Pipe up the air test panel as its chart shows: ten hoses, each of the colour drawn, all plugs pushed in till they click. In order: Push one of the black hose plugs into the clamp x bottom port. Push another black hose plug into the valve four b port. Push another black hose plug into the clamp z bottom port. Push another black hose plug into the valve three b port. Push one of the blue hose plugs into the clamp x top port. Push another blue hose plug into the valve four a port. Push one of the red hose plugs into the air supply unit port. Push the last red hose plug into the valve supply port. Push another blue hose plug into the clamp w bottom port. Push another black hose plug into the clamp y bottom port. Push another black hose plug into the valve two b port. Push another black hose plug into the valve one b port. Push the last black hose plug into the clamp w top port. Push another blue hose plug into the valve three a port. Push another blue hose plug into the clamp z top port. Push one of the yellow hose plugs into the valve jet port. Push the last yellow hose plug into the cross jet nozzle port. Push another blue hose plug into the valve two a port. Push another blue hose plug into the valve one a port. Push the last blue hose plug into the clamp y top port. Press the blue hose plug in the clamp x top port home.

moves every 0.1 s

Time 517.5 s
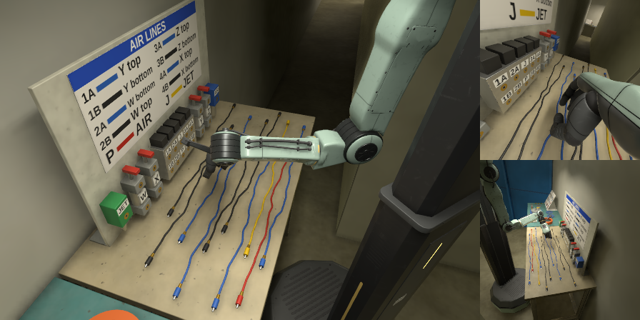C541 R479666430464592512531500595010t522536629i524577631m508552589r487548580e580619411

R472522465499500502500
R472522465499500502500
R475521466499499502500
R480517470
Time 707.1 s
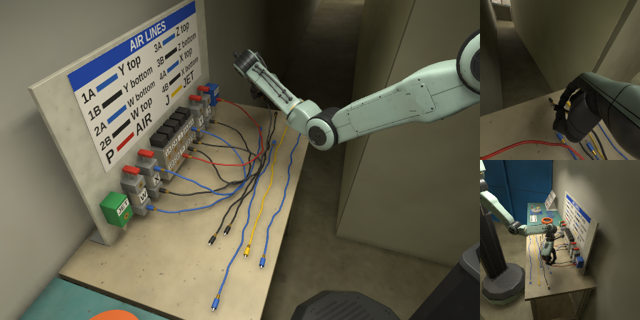C541 R522652525479591536589502546000t522546628i526571631m508554576r486552567e565621425

R475495479499483498500t504520488i503479487
R475500479498483499500
R475506478498483499500
R476512479499483498500
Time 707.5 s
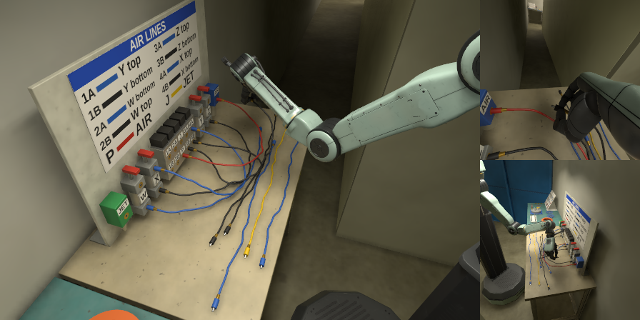C541 R511652515474592528574501567000t521546628i524571631m508554576r486552567e565626419

R476517479499482498500t504517490i504483490m500500499
R476521479499482499500t503516491
R476524479499483499500t503514492i503486492
R475527480499483499500t504516491i504484491
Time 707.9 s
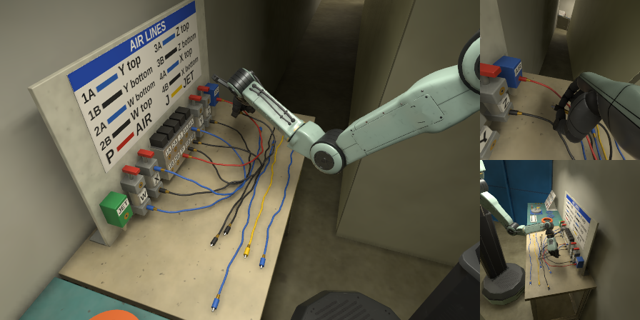C541 R502660506471594520556500583000t521546628i524571631m508554575r486552567e567630412

R474529480499484499500t504518489i504482489
R473531484500486499500t504521488i501479487
R471532489500488499500t504522486i497479486
R474526496500492500500
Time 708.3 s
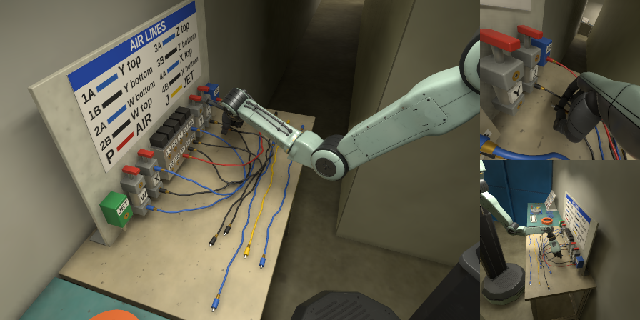C541 R488675497470595511533500594000t521546628i525571631m508554575r486552567e567631409

R479518502i504479486
R488509503500499501500
R496502502
Rt505520488i504480487
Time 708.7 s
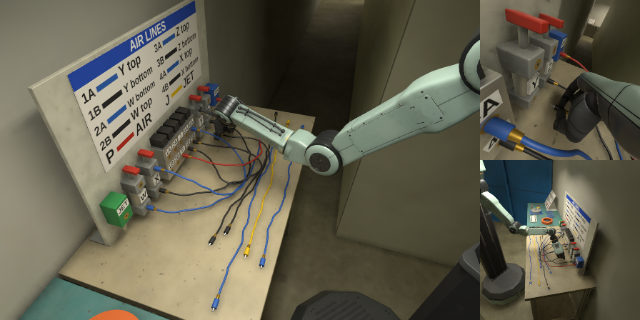C541 R482680498469595510530500595000t521546628i524571631m508554575r486552567e563629410

Rt504516491i503483490
Rt503512494i502487493m500500498r500501499
Rt503509495i501490494m500500499r500500499
hold
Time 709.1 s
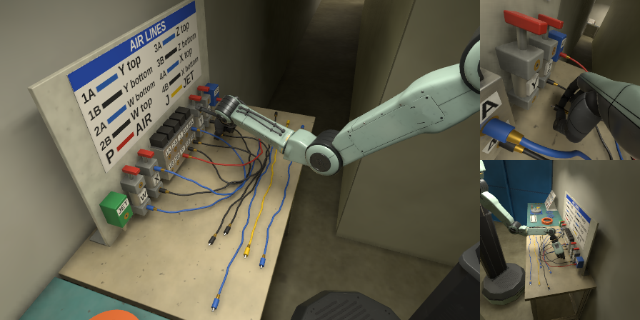C541 R482680498469594510530500595000t521546628i524571631m508554574r486553566e563629410

Rm500500501r500499501
hold
hold
hold
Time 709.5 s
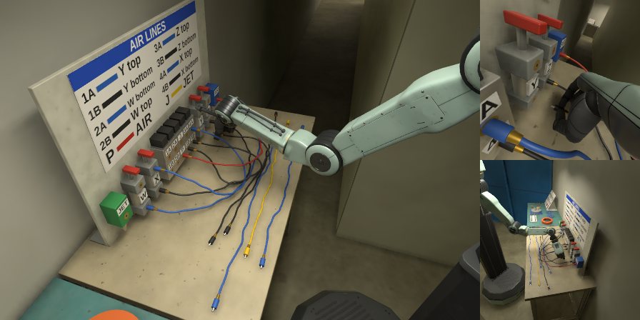C541 R482680498469594510530500595000t522545628i524571631m508554575r486552567e563629410

hold
hold
R491500503500502498500
R482500505499504497500
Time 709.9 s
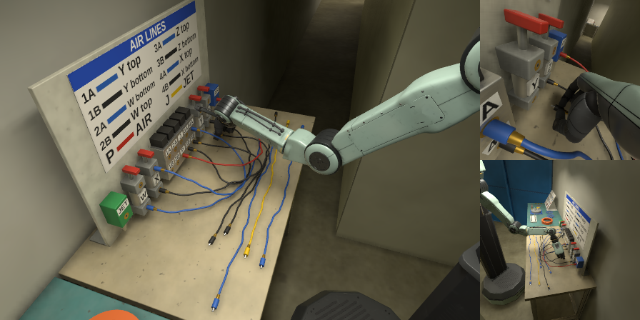C541 R481680498470595510531500595000t522545628i524571631m508554575r486552567e561627411

R480499505499503497500t502512493i502488493m500500501
R482500504499502498500t503515492i503486492
R487499504500501499500t503517491i504484491
R492499503t503519489i504482489
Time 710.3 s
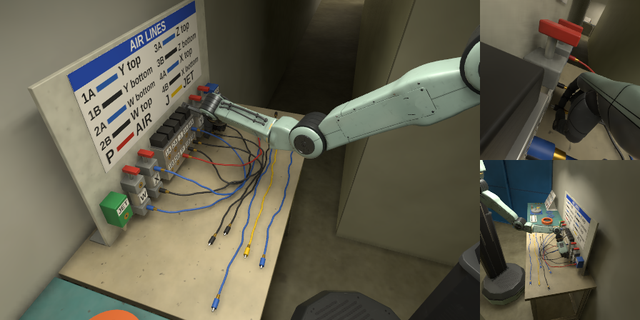C541 R473680500473596510535500594000t522545628i525571631m508554576r486552567e552618416

R493500503
R493499503t503515491i495486491m500500499
R496500502t505512493i501488493
Rt506515492i503486492
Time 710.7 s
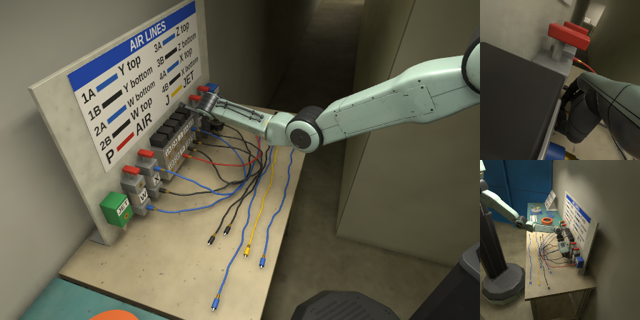C541 R471680501473596510535500594000t519545628i524571631m508554575r486552567e549615417

Rt506517490i503484490
Rt507519489i504482489m500500501
Rt507521487i504480487
R498500502t507522486i505479486
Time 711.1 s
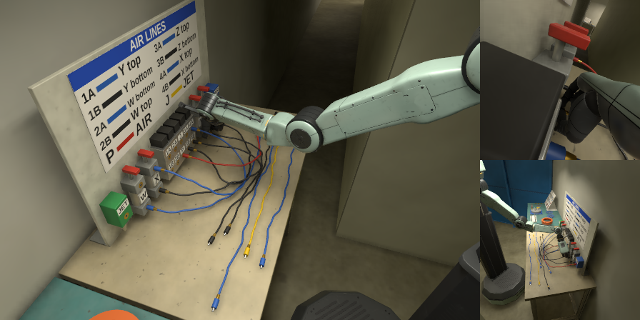C541 R471680501473596510534499594000t519545628i524571631m508554575r486552567e549615417

R496500503500503500500
R493499504500505499500
R490500504499506499500
R489499504499505500500
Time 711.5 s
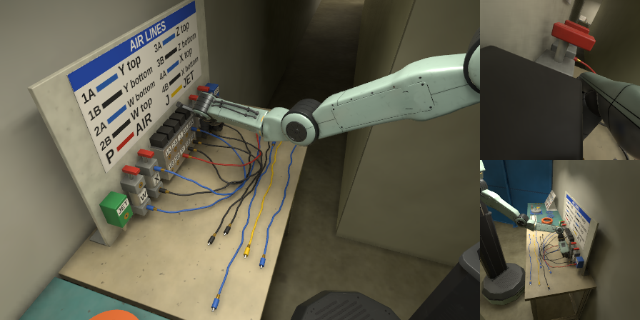C541 R470681501475596511540500591000t518546627i524571631m508554576r486552567e545609419

R490498504500503500500t508521488
hold
hold
hold
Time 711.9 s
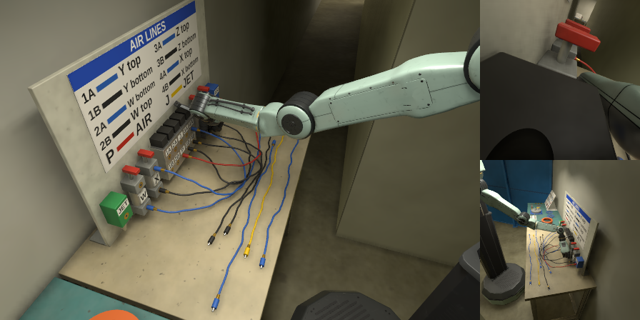C541 R469681501476596512543500590000t516546627i524571631m508554576r486552567e543606420

R497498503t509518491i504482489
R501498501t508513494i503486492m500500499
R502499501t507509496i502490494r500501499
Rt506507497i501493496
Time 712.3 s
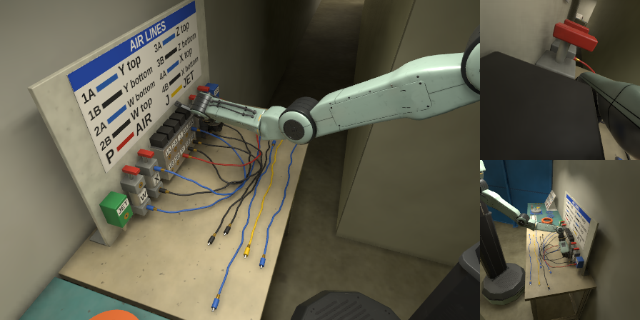C541 R470681501475596512543500590000t517545628i524571631m508554575r486552567e545609419

R502500501500498500500t505505498i501494497
R504500501500496500500t505504498i501495497r500499501
R506501500500496500500t504504499i501496498m500500501
R507502500500496500500i500497498m500499502r500499502
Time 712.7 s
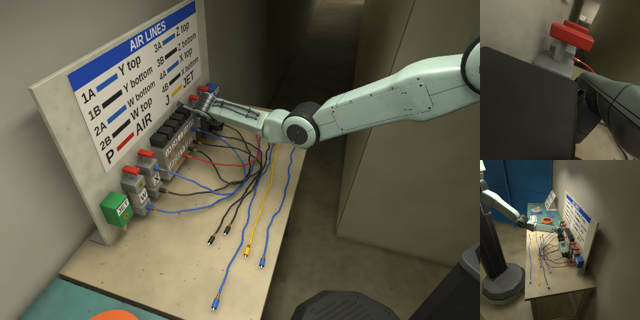C541 R471680501475596511538500592000t521544628i524570631m508554575r486552567e548613418

R508502500500495500500t501504499i500498499m500499503r500499502
R509502499500495499500m500499503r500499503
R508503499500496499500t499503498m500500503
R506503499500497500500m500500503r500499503
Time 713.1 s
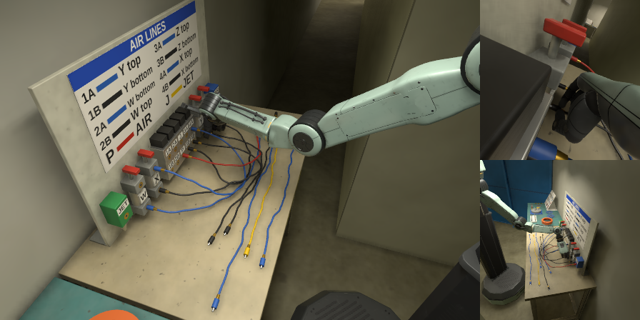C541 R473681501475596510532499595000t522544629i524570631m508553579r486551570e552618416

hold
Rt500502499i500499500m500499502
Rr500500501
Rm500500502r500500501
hold
Rr500500501
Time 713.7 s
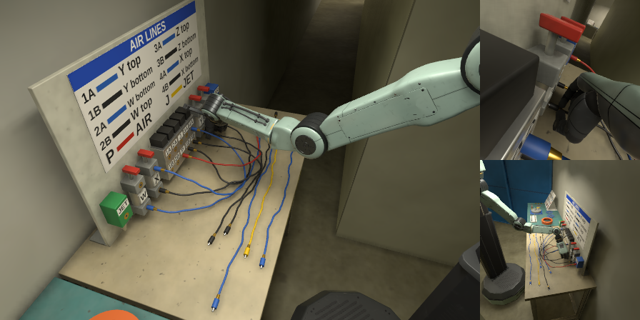C541 R474681501474596509531499595000t521545628i524569630m508553583r486550573e553619416

Rt500503499m500500501
Rt500506497i501496498
Rt500510495i501493496m500500498r500500498
Rt501511495i502492496m500500496r500501497
Rr500501497
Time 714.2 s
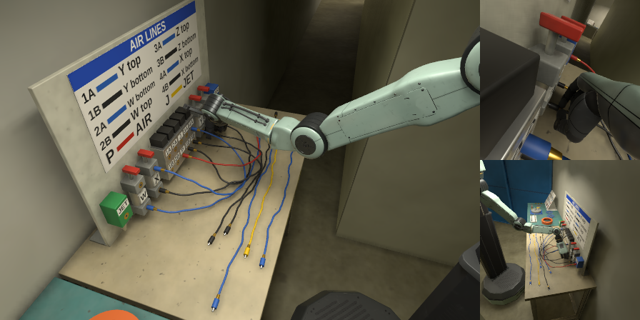C541 R474681501474596509531499595000t520547628i525569630m508553580r486550571e553619416

Rt504510495i502490495m500500496r500501497
Rt504512493i502487493m500501497r500501497
R500499500t504516491i502484491
R499497499t504512494i502488494m500501498r500501498
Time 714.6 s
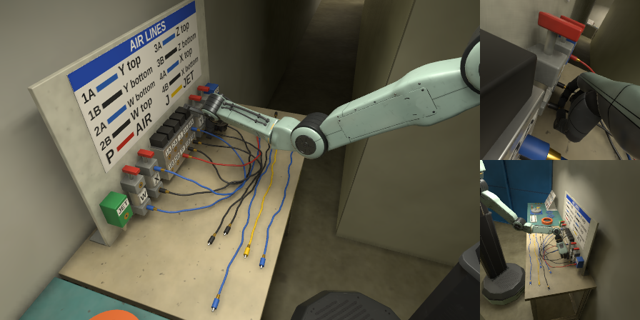C541 R475681501475596509531499595000t522548628i529569631m508554577r486552568e553619416

R498494498t503510495i500489494
R496494498t502512494i498486492
R496496500t504515492i502484491
R495497501t505517490i504482489
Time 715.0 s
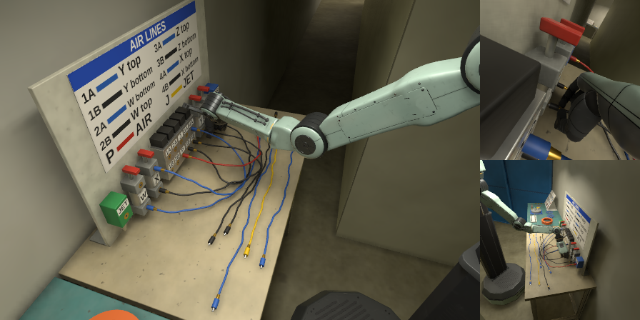C541 R474680500475596509531499595000t520548628i524569631m508554575r486552567e553619416

R494498501t506519488i505480487
R494498501t506521486i505478485
R494497501t506521487
hold
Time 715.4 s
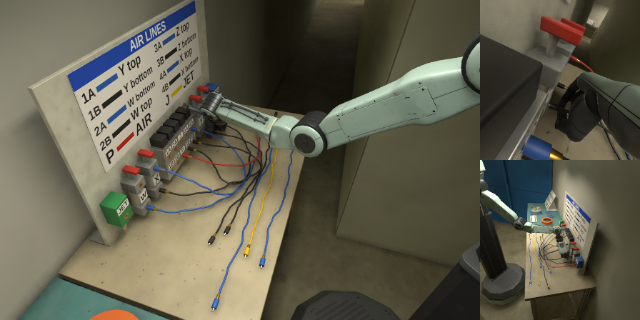C541 R474681501475596509531499595000t519549628i524569631m508554575r486552567e552618416

hold
R494495499
R494494497
R494494497500499501500
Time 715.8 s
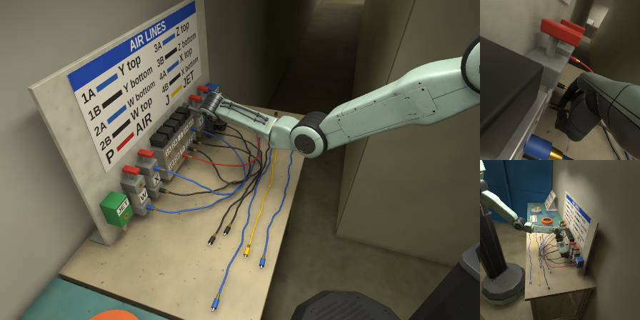C541 R474680500475596509531499595000t519549628i524570631m508554575r486552567e552618416

hold
R496496499
hold
hold
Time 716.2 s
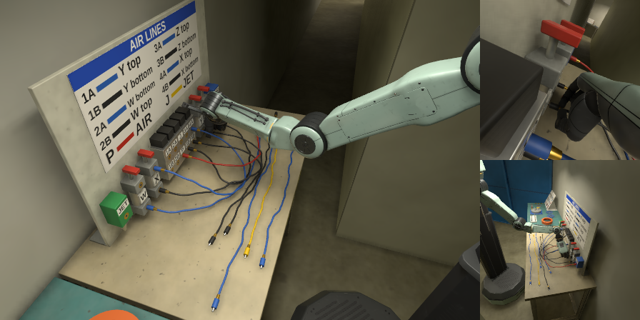C541 R474680500475596508531500595000t519549628i524570632m508554575r486552567e552619416

R496496498
hold
hold
hold
R495497499
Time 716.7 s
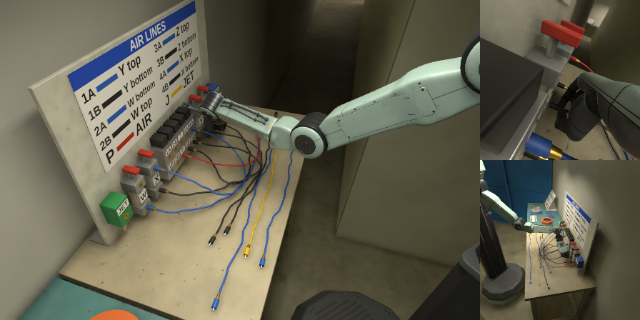C541 R474680500475596508531500595000t519550628i524570632m508554575r486552567e552619416

R494497499
R493497499
R492497499
hold
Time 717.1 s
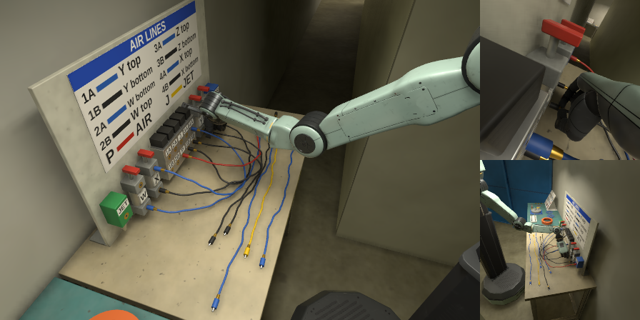C541 R473680500475596508531500595000t519550628i524570632m508554575r486552567e552618416

hold
hold
R492496500
R491496500
R490496500
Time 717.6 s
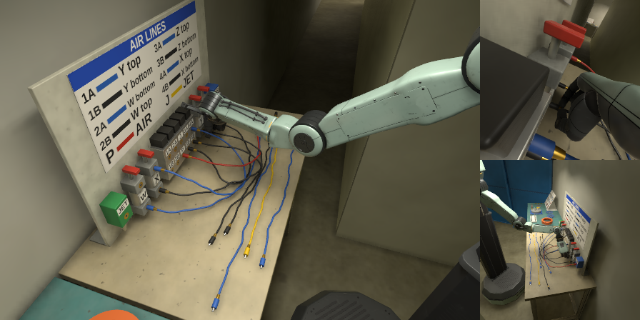C541 R473680500475596508532500595000t519550628i524570632m508554575r486552567e551618416

R491496501
hold
hold
hold
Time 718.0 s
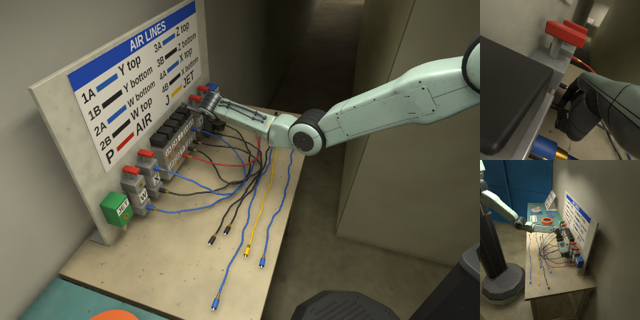C541 R472680500475596508532500595000t519550628i524570632m508554575r486552567e551617416

R494495499t506518488i505479486m500500501r500499501
R496495499t504506495i502490493m500499506r500498505
R497496499t503492500i500502497m500497510r500498507
Rt502486502i499507499m500499509r500496509
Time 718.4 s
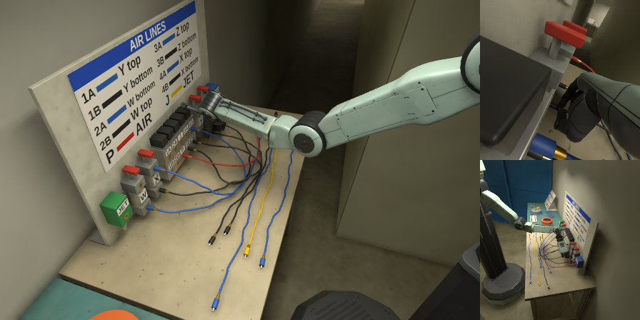C541 R472680500474596508531500595000t521546627i524572630m508552583r486550573e552618416

Rt502485503i499508499m500501508r500498508
Rt501491501i499506500
R500500500t501498499i500502500m500500503r500501503
R501500501t500501499i500499500
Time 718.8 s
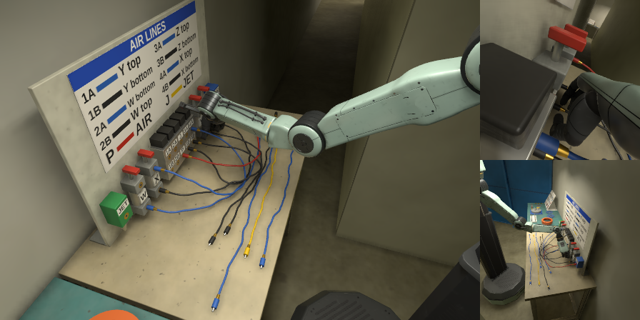C541 R471679499474596509530500595012t523535629i523579630m508553589r486548580e551618416

hold
hold
R503490498500501500500
R508480498
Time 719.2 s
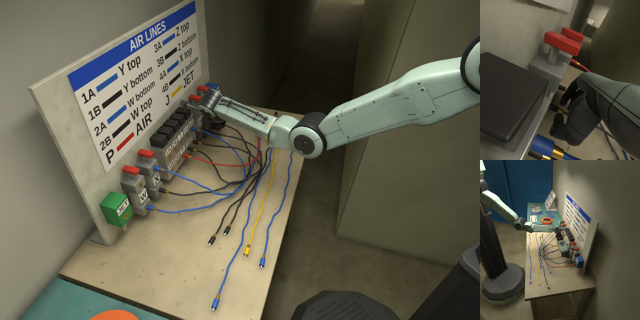C541 R472676499474596509531500595010t522535628i523577630m508552589r486549580e552618415

R519475503500504501500
R530474509500508502500
R536476514499512502500
R539482517499514502500
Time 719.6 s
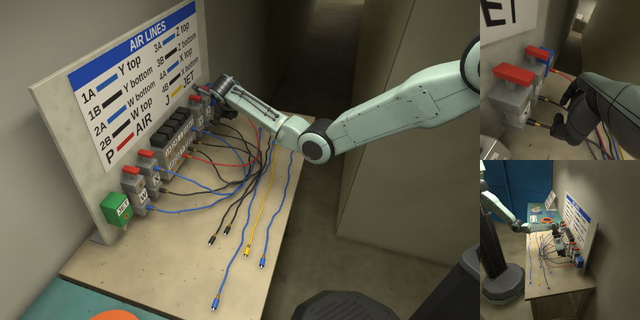C541 R486665504472595513544501590010t522535628i523577630m508552589r486549580e558623415

R540486520500514503500
R542490521500515503500
R543494522500516503500
R543497521500516503500
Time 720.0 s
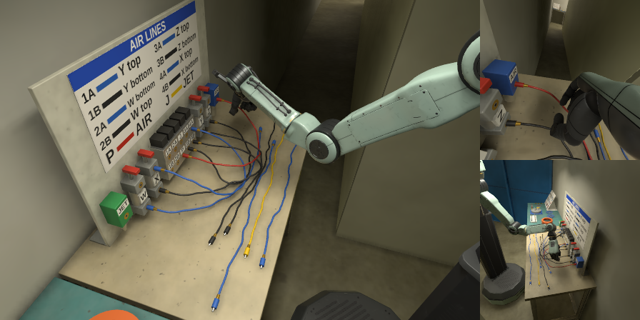C541 R504661514471594519563504577010t522535628i523577630m508552589r486549580e564626418

R543501520501515503500
R542505520501515502500
R540511519501515502500
R538516518501515502500
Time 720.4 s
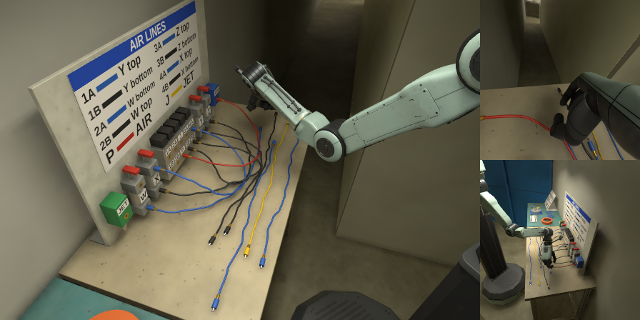C541 R522664523472592527579506561010t522535628i523577630m508552589r486549580e571627421

R537520517501515502500
R536521516502514502500
R538520516502514502500
R537518517502513502500
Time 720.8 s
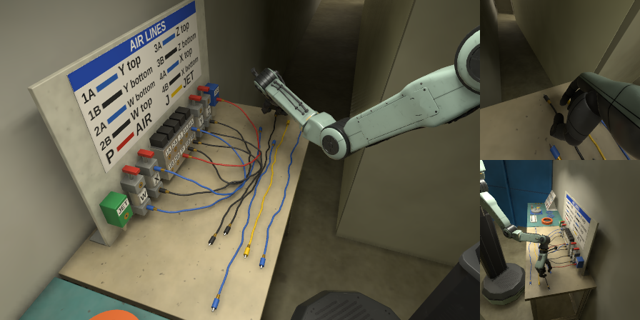C541 R539673532475590535590509542010t522536628i523577630m508552589r486549580e576628424

R531515515502511502500
R523512512502509501500
R512507506501505500500
R503502501
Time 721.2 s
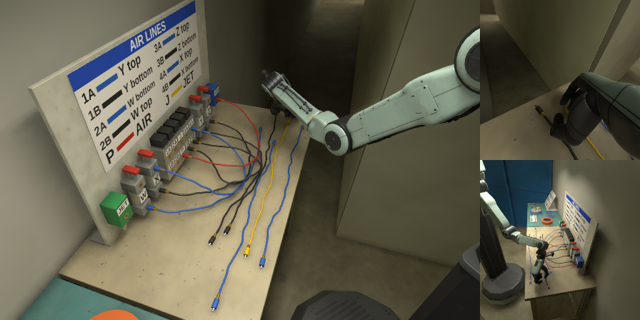C541 R547678536477589539594510533010t522536628i523577630m508552589r486549580e578627427

R500499500500500500500
hold
hold
hold
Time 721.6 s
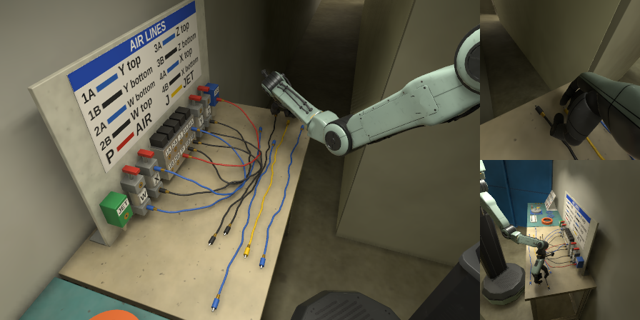C541 R548677536477589539594510533010t522536628i523577630m508552589r486549580e578627427

hold
R500500499
R501500498 B502500500
R502500496 B504500500
R503500495 B506500500
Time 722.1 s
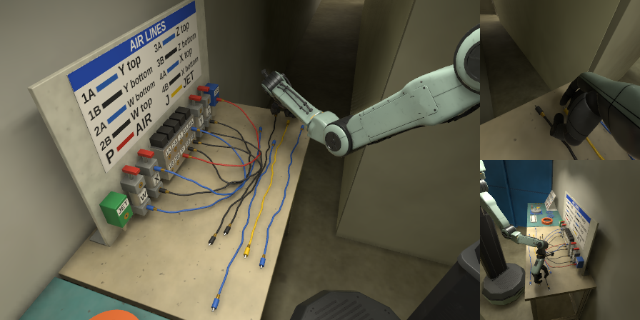C541 R548677536477589539594510533010t522536628i523577630m508552589r486549580e579628427

R504501494 B507500500
R504500493 B509500500
R505500490 B511500500
R505501489 B512500500
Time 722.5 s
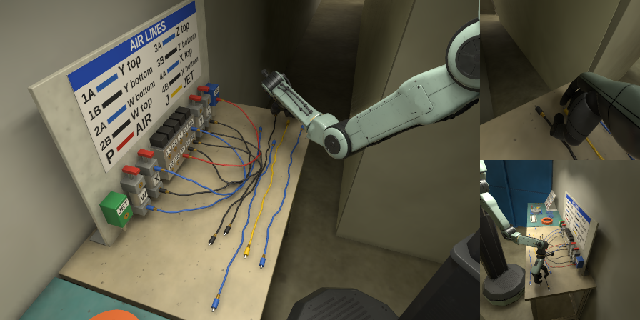C541 R548677536477589539594510533010t522536628i523577630m508552589r486549580e579631427

R506501489 B513500500
R507500488 B514500500
R507500487 B515500500
R507501487 B516500500
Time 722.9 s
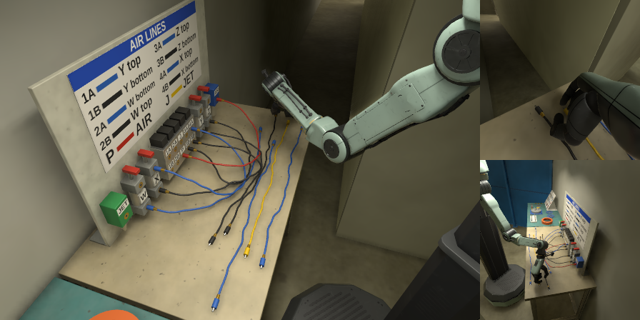C541 R548677536477589539594510533010t522536628i523577630m508552589r486549580e579635428

R507500487 B516500501
R507500486 B516500501
R507500486 B515500500
R507500487 B515500500
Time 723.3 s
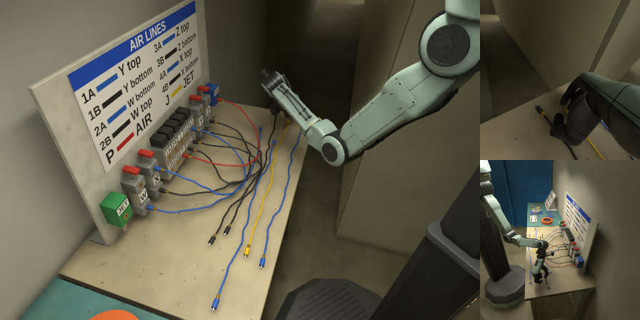C541 R547677536477589539594510533010t522536628i523577630m508552589r486549580e579638428

R507500488 B514500500
R506500490 B513500500
R505501490 B512500500
R505500491 B510500500
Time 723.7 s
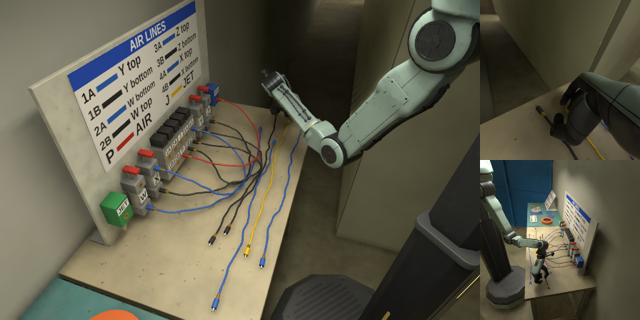C541 R547677536477589539594510533010t522536628i523577630m508552589r486549580e578641429

R504500492 B509500500
R504500493 B507500500
R502500495 B505500500
R502500497 B504500500
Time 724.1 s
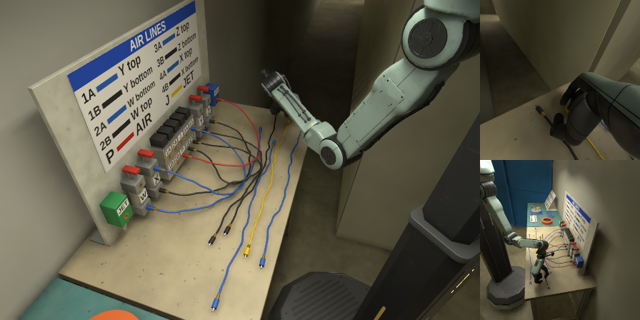C541 R547678536477589539594510533010t522536628i523577630m508552589r486549580e578642429

hold
hold
hold
hold
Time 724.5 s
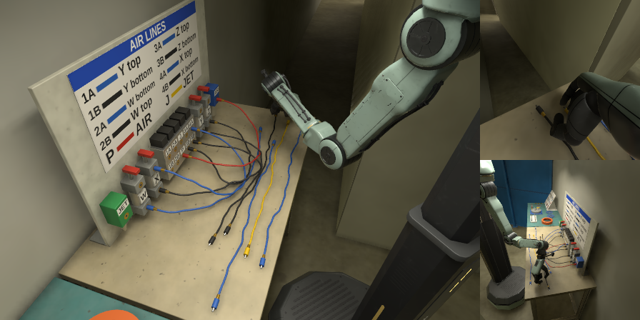C541 R547677536477589539594510533010t522536628i523577630m508552589r486549580e578642429

hold
hold
hold
R499501502500504500500
R498502506500509499500
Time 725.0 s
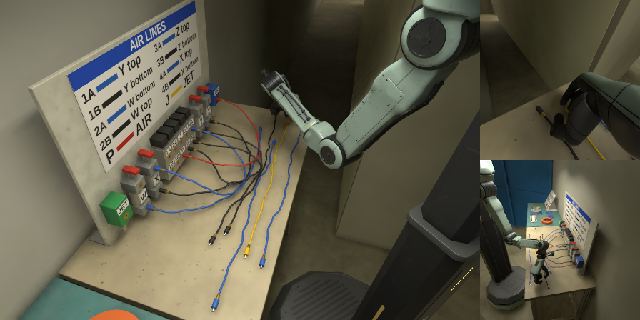C541 R547678537478589539595510530010t522536628i523577630m508552589r486549580e578642430

R496504510500513498500
R494505513500516498500
R495505513500517498500
R495505511500517498500
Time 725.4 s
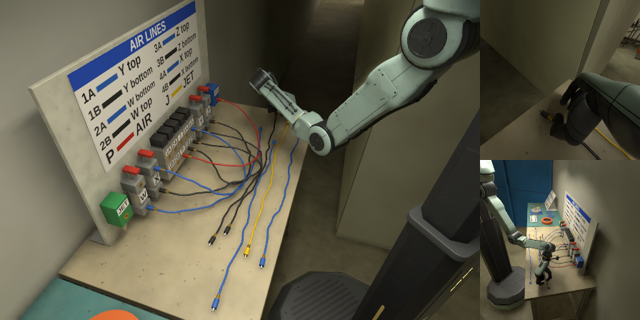C541 R546680542490590543599507508010t522536628i523577630m508552589r486549580e570635440

R495505510500517498500
R494504511500516498500
R495505510500515499500
R497506510499513499500
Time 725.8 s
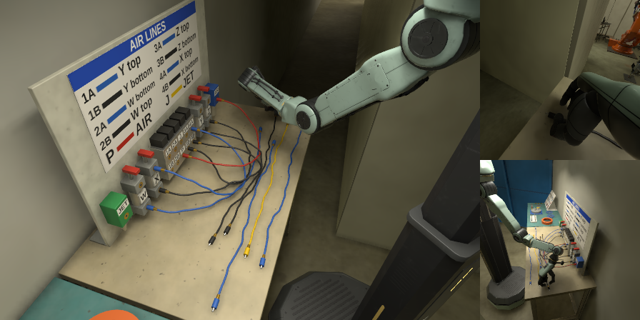C541 R544682547504589545598504483010t522536628i523577630m508552589r486549580e560624452

R499509508499510499500
R499513505500506500500
R499516502500503500500
R500513500
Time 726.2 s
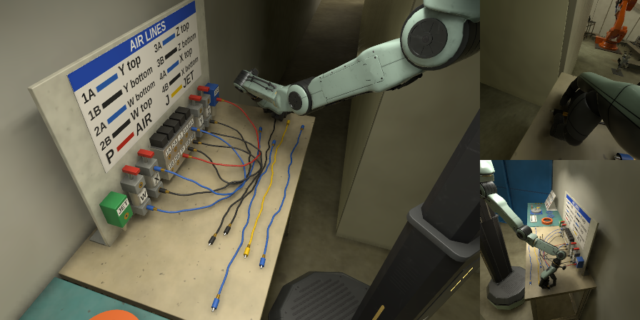C541 R544688549510589544596503472010t522536628i523577630m508552589r486549580e554614461

R501508500
hold
hold
R500502500
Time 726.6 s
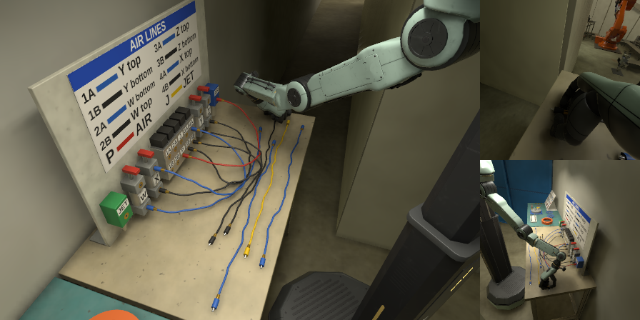C541 R544690549510589544596503472010t522536628i523577630m508552589r486549580e554613462

R500504500t500504500i500496500
Ri500496501
hold
Rt500502500i500496501
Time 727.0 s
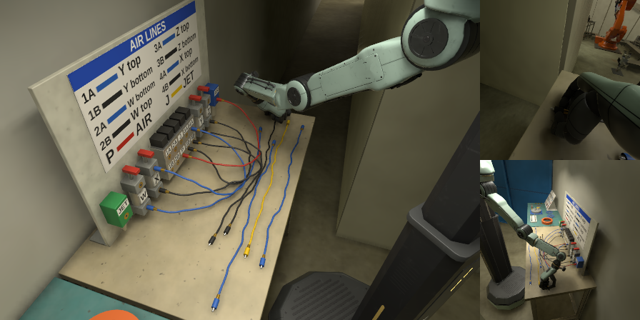C541 R544690549510589544596503472005t522539628i524573630m508552589r486549580e554612462

hold
Ri501496501
Rt500503501i501496501
Rt500502499i500498499r500500499
